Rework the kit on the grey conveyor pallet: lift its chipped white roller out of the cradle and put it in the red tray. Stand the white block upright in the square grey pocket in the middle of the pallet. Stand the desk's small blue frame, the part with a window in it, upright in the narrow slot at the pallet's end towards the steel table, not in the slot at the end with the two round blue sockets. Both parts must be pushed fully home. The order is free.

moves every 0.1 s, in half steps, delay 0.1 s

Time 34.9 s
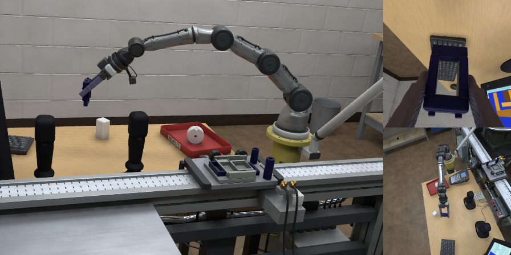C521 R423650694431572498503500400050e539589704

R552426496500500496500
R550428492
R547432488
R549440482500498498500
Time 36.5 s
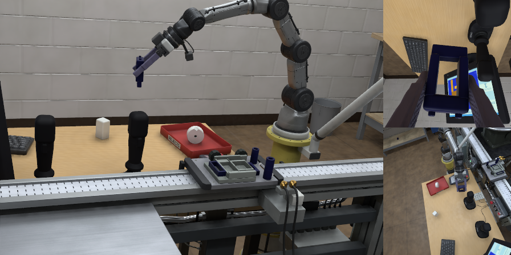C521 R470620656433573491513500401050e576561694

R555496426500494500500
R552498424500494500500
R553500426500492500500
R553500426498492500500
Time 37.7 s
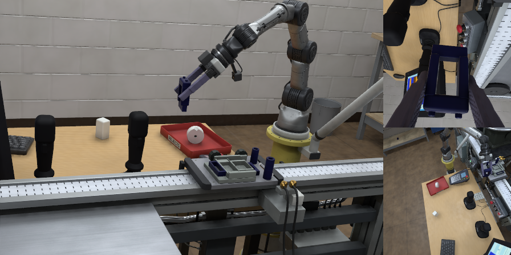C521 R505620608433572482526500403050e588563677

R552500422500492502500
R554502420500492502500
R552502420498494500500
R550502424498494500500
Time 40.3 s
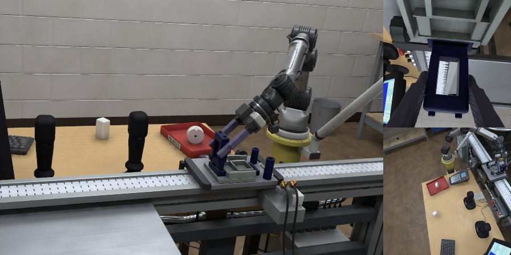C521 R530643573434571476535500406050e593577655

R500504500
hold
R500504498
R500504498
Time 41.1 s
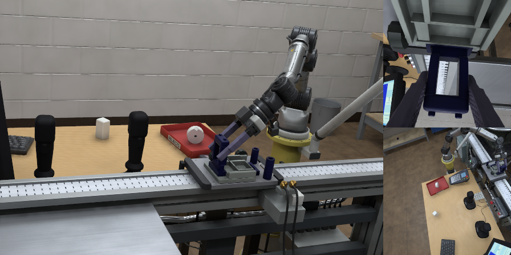C521 R530645573434571475535500406050e593578654

R498506502
R500506502
R500504500
R500504498
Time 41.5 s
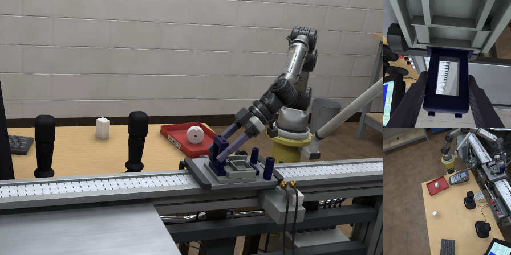C521 R530646573434571475535500406050e593578654

R500504500
R500504500
R500504500
R500504500
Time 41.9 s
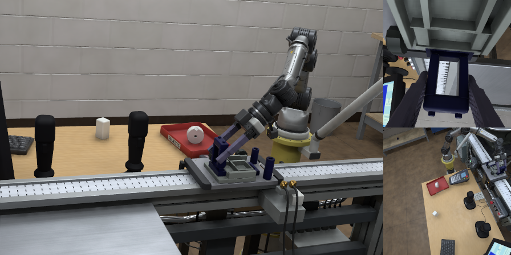C521 R530647573434571476535500406050e593579654

R502504500
R502504500
R502508502
R500510502
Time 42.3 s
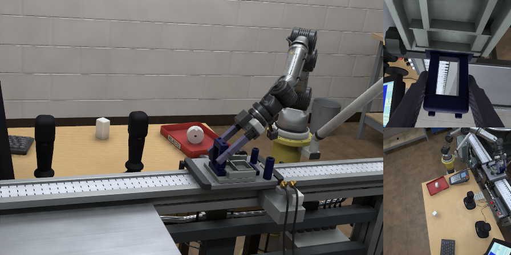C521 R530647573433570475535500406050e593579654

hold
R500512502
R500514502
R500500500500500500500
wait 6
R500500502
R500502502
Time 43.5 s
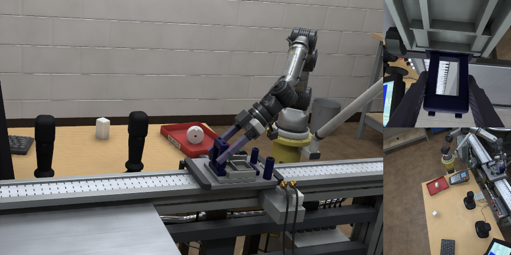C521 R530647573433570475535500406050e593579654

hold
R498504498
hold
R500506498
R500508500
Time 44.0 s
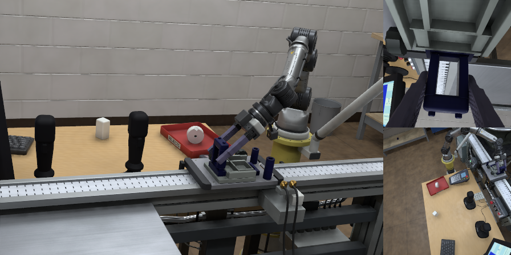C521 R530647573433570475535500406050e593579654

R500508498
R500510498500500498500
R500512498
hold
R502514498
hold
R500516500
hold
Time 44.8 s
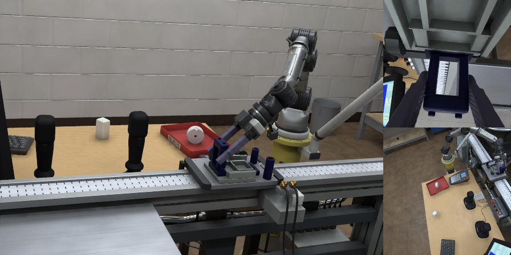C521 R530647573433570475535500406050e593579654

hold
R500518500
hold
R502520500
R502522500
hold
R500524500
R500526500
hold
R500528500
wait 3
R498530500
R498532500
R498536500
R498538502
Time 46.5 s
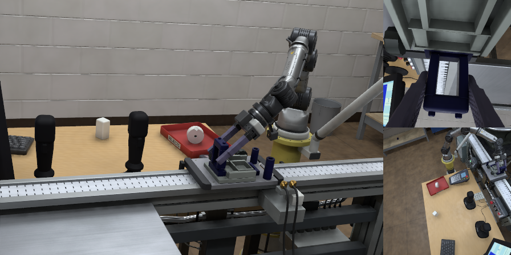C521 R530647573433570475535500406050e593579654

R498540502
R498542504
hold
hold
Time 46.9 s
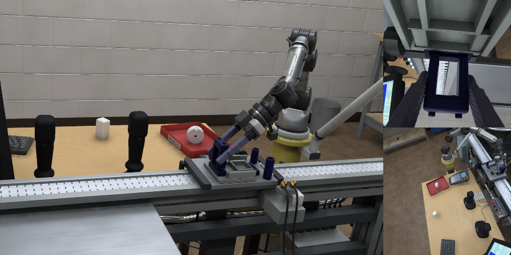C521 R530647573433570475535500406050e593579654

R498534504
R500526504
R500518504
R500512506
R502506504
R502502504
R502500500
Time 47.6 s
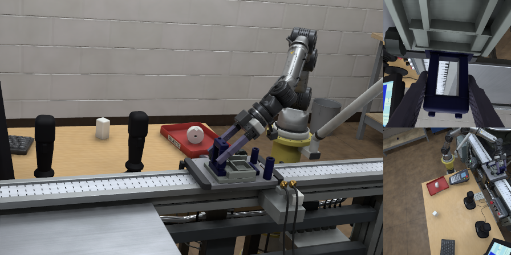C521 R530647573434570475535500406050e593579654

R502498500
R502494500
R502492500
hold
hold
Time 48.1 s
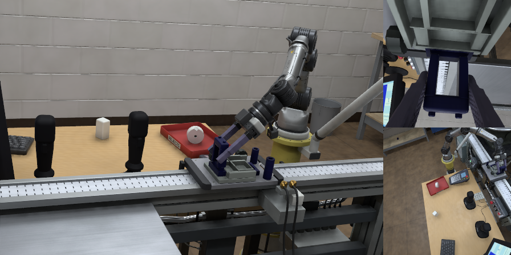C521 R530646573434571475535500406050e593579654

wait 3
R500498500
R500494500
R500492500
R500490500
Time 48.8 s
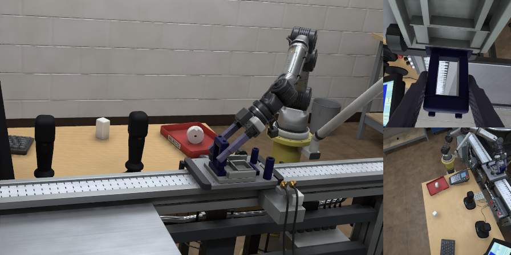C521 R530645573434571475535500406050e593578654

R500490502
R500490502
hold
R500496500
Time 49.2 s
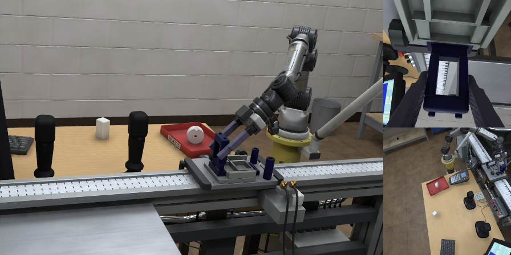C521 R530644573434571475535500406050e593578655

R500500500
R500504500
R500508500
R500508500
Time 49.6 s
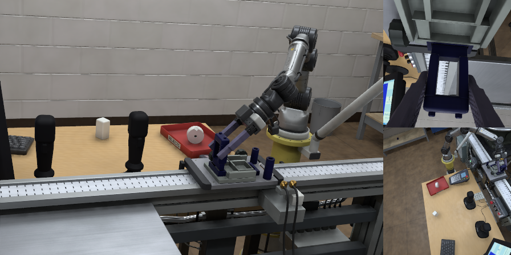C521 R530644573434571475535500406050e593578655

R500514500
R498518500
R498522500
R498526500
R500508500
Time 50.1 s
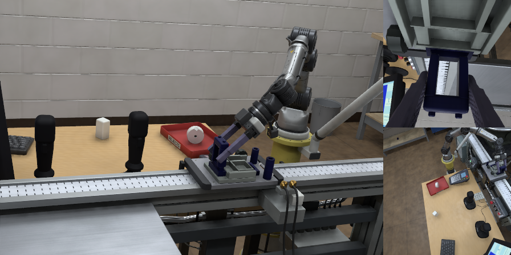C521 R530647573434571475535500406050e593579654

R500506500
R500508500
R500510500
R500514500
R500516500
R502520500
R502522500
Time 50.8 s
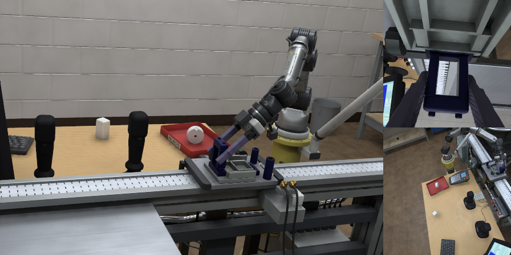C521 R530647573433570475535500406050e593579654

R502526502
R502528502
R502532502
R502534502
R502538502
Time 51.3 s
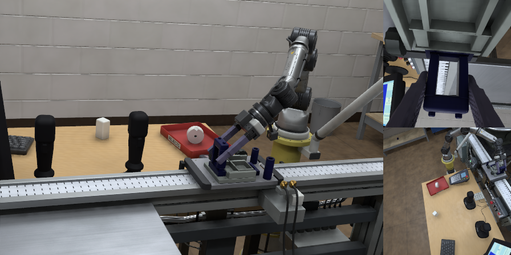C521 R530647573433569475535500406050e593579654

R500540502
R500544502
R500548502
R500550502
R500500498500500500500
R502500498502500498500
hold
R500502500
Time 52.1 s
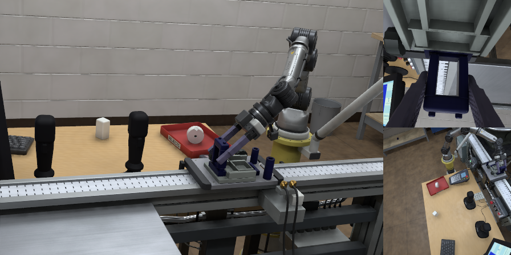C521 R530647573433570475535500406050e593579654

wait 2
R500502500502500500520
hold
R502498498500500498500
R502498500
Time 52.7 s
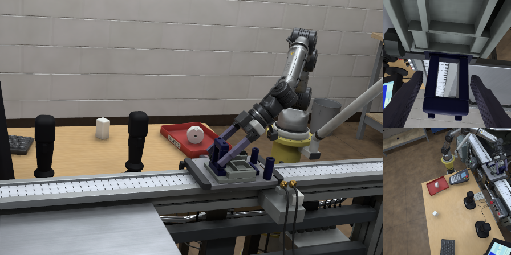C521 R530648573433570475535500406070e593579654

R500500500500500500500
hold
hold
hold
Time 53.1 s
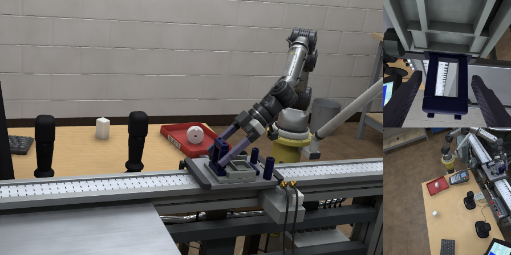C521 R530648573434571475535500406070e593579654

R504494502
R510486505
R517480509
R523476510
R527468512
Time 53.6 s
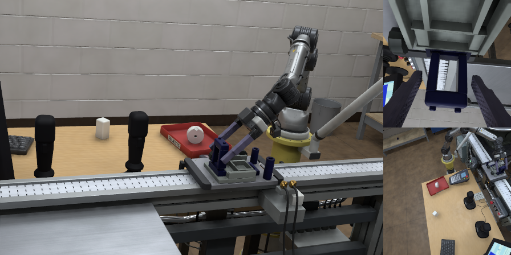C521 R533644574434571475535500406070e595576656

R531462514
R537454515
R544450519
R540452525
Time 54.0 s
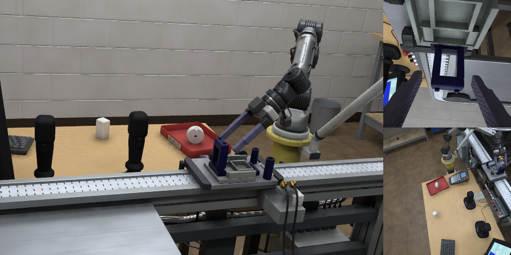C521 R541636577434571475535500406070e600571662

R534456532500504498500
R521464543500506496500
R506470550502508496500
R484480559502510496500
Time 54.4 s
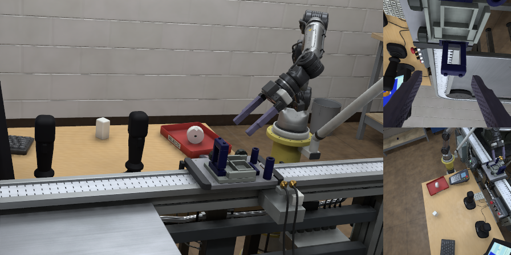C521 R547627584434571476533499406070e603566668

R467490569502510494500
R455496574502512494500
R453500574502514494500
R453500574500514494500
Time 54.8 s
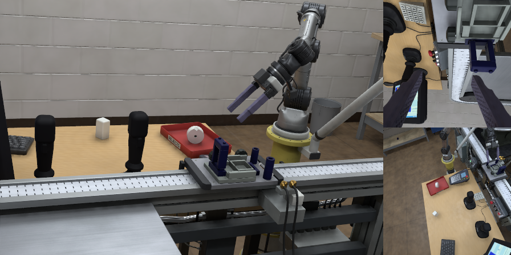C521 R539624600435574483524499403070e601561679

R453500574500514494500
R449498574502514494500
R447498572502514494500
R447498574502514494500
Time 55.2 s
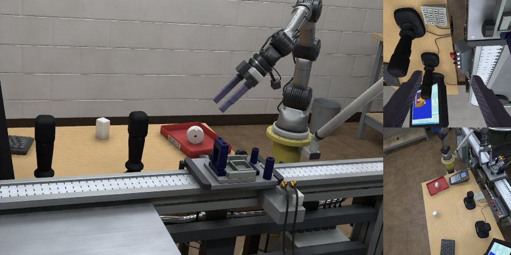C521 R530624614437577489516498401070e599559686

R450498576502514494500
R450498578502514494500
R450496578502512494500
R450498578502512494500
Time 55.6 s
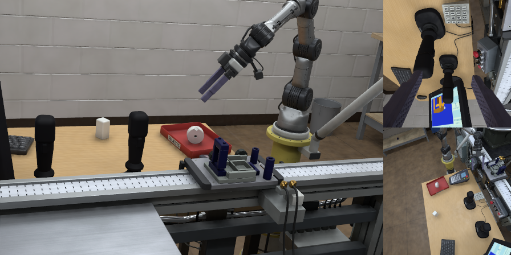C521 R517624633441581496504498400070e596557693

R450496578500514494500
R450496578502514494500
R450498576502514494500
R449498574502514494500
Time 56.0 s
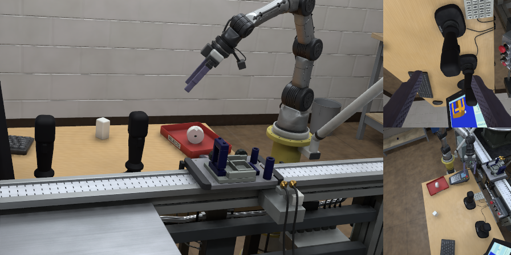C521 R507623648444583501496498400070e594556696

R451498572502514494500
R449502572502514494500
R447506574500514496500
R445514572500514496500
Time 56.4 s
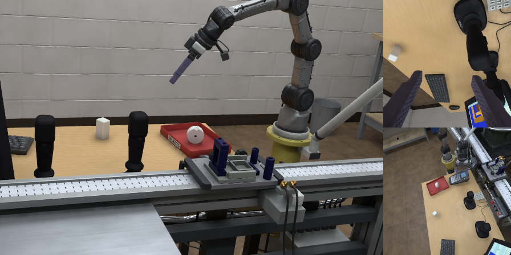C521 R495624666450586508484500401070e587557699

R443518570500516496500
R445526570500516496500
R447528570500516498500
R449530568500516500500
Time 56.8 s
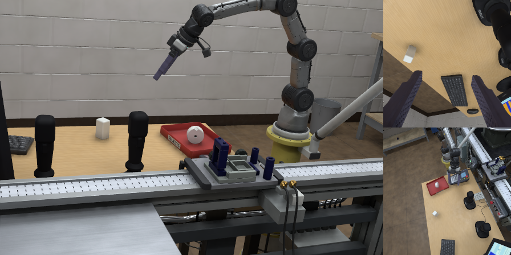C521 R483628681454588512473499404070e577560700

R451534570500516498500
R453536570500516498500
R455538570500516498500
R455538568500516498500
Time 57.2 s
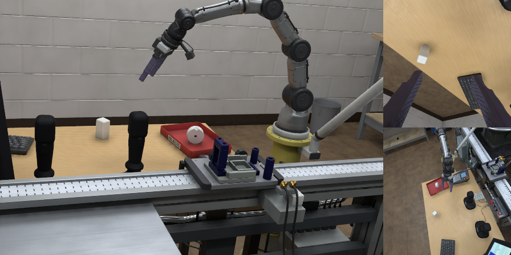C521 R472636696457589517462499408070e567565703

R453536566500516498500
R451536564500516500500
R450538560500514500500
R452542554500514498500
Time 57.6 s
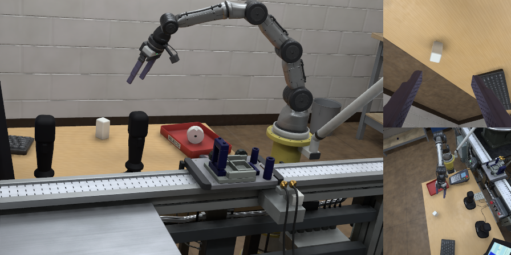C521 R463643709460589521452500412070e558570706

R455548547500512498500
R459558543500510500500
R463566539500510500500
R468572532500508500500
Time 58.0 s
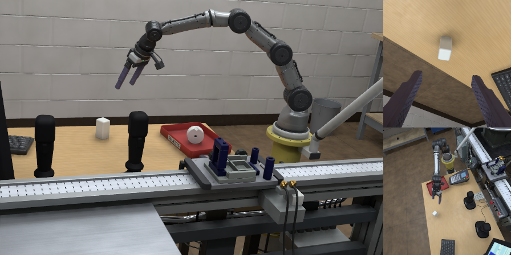C521 R452655721464590525444500417070e544583710

R470576530500506502500
R470572526500506502500
R470564522500506500500
R473552518502504500500
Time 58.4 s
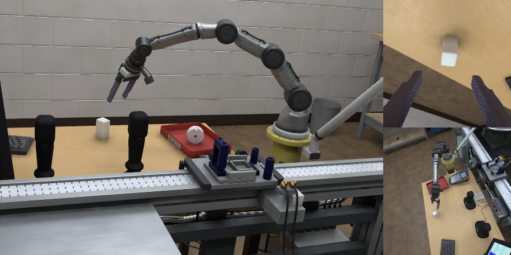C521 R445671727465590526439500421070e536594712

R477548518502504500500
R483540515500504502500
R489534513
R490524507
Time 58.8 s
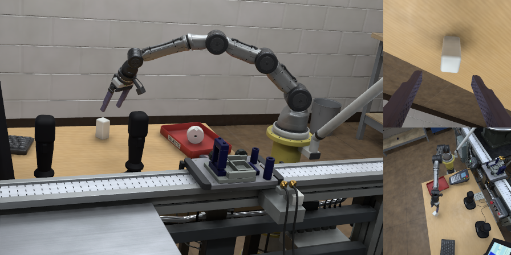C521 R441680730466590528437500422070e532601713

R492518505500502500500
hold
R498502500500500500500
hold
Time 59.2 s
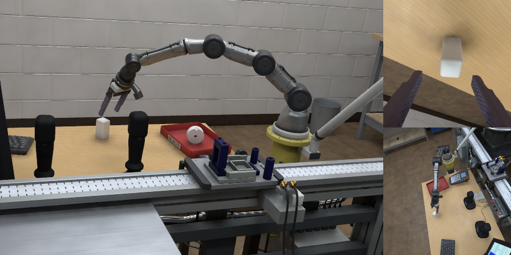C521 R440684731467590528436500423070e530604714

R500500500
R500500500500500500497
R500504502
R498508502500500500497
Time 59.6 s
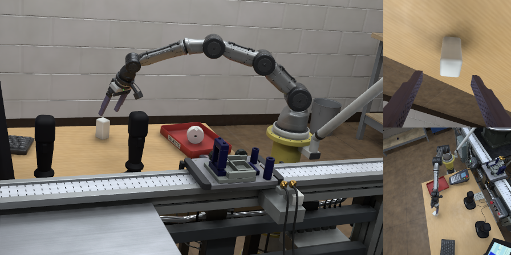C521 R440684731466590528436500423067e530605714

R496512504
R492514505500500500497
R490520505500498500500
R490526505500498500497
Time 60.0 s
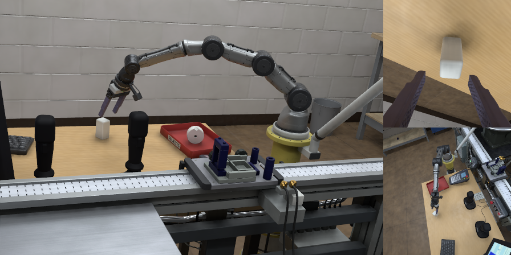C521 R438687732466590528436500423061e528608714

R490530505
R490532505500500500497
R488534507
R488534507
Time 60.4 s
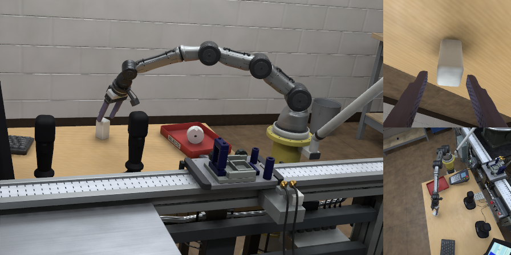C521 R436693733466590528437500422055e526614715

R490532505500498500500
R490526505
R492522505
R494518502
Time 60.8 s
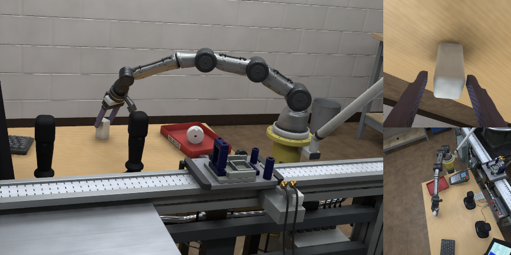C521 R434700735466590527438500422055e524620716

R494514500
R496508500
R498506500
hold
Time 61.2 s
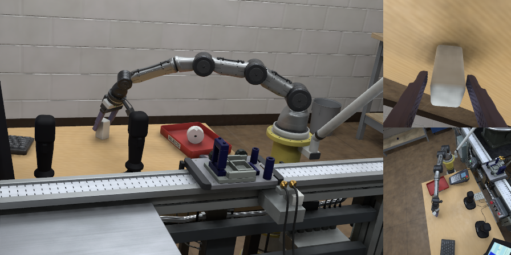C521 R433702735466590527438500422055e523622716

hold
hold
R500500500500500500460
R500500500500500500460
R500500500500500500460
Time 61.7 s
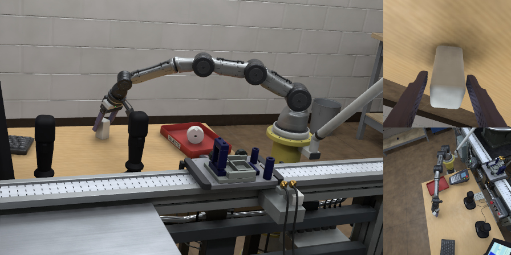C521 R433703735466590527438500422042e523623716

R500500500500500500462
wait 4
R502492500
R502482498
R500470498
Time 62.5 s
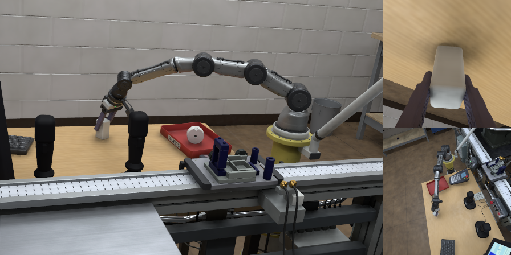C521 R433702735466590527438500422038e524621716

R500464498
R502454500
R504446498
R506438498
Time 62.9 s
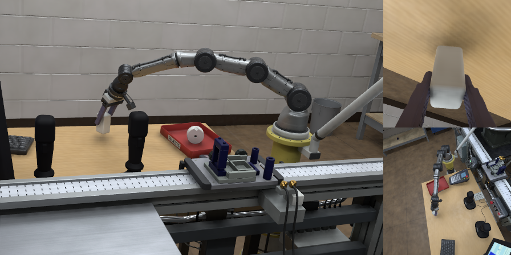C521 R434695735466590527438500422038e525617716

R508432495500498500500
R514424495500496500500
R521420492500494500500
R527418486500490500500
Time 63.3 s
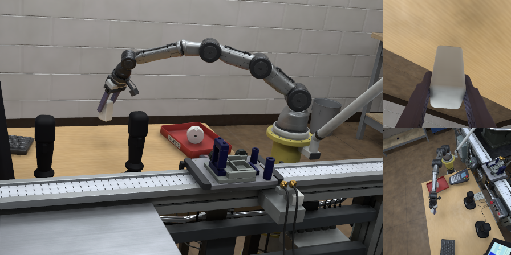C521 R436678734465590527439500421038e530603715

R533420480500486500500
R540424475500484500500
R546428473500482500500
R550430472500482498500
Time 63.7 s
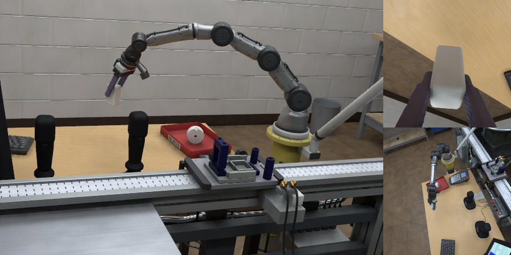C521 R443663730462590524447500415038e537591714

R550428472500482498500
R550430472500480500500
R550428474500480500500
R550430474500482498500
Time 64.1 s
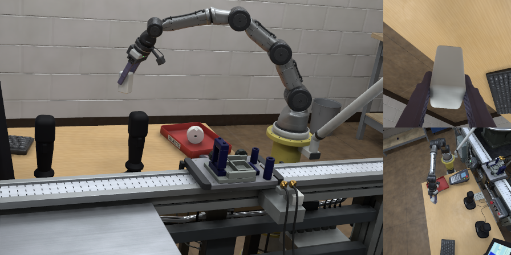C521 R455646723459590517461500408038e554573713

R550432474500480498500
R548436470500478500500
R548440466500478500500
R547450460500476500500
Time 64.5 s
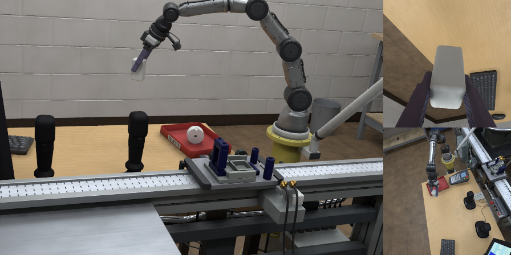C521 R466632717457590511476500403038e566564712

R547458454500474500500
R548468444500470498500
R549476434500468498500
R549482426500466500500
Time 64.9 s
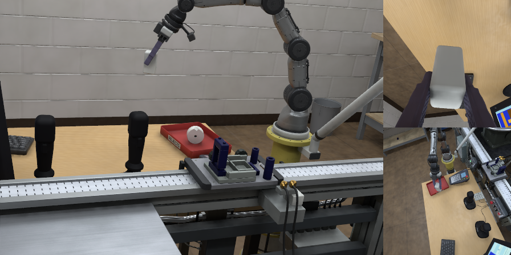C521 R475624708456590503494501400038e575560711

R550486424500466500500
R550490422500466498500
R550492418498464498500
R550492420498464500500
